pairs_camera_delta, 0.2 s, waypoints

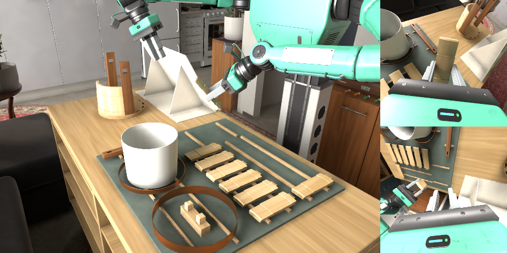R -104 -236 1013, 42 86 28, -66 7 75, 24. L 66 -105 984, -72 46 51, 25 -52 82, 41. Base. Camera 541, 0 -89 -45

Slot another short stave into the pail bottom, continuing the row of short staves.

R: position x=+45 y=-2 z=-19 rotation rx=-8.6 ry=-11.7 rz=-7.7 | L: position x=-24 y=-21 z=+14 rotation rx=-1.4 ry=-0.3 rz=+6.6 grip=-10 | base forward=+0 left=+0 turn_left=+0.0
